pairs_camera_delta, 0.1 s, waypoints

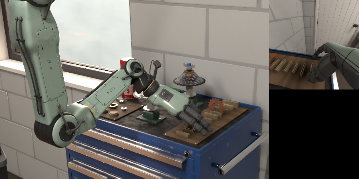R 185 103 1504, 44 66 61, 68 20 -71, 94, tips 19 17 149, 27 100 150, 5 161 140, -20 161 128. Base. Camera 656, -5 -94 -33

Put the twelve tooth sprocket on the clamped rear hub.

position x=+0 y=+5 z=+4 rotation rx=-0.4 ry=-0.8 rz=-0.2 grip=-1 thumb thumb_x=+0 thumb_y=-1 thumb_z=+0 index index_x=+0 index_y=+0 index_z=+0 middle middle_x=+0 middle_y=-1 middle_z=+0 ring ring_x=+0 ring_y=-1 ring_z=+0 | base forward=+0 left=+0 turn_left=+0.0
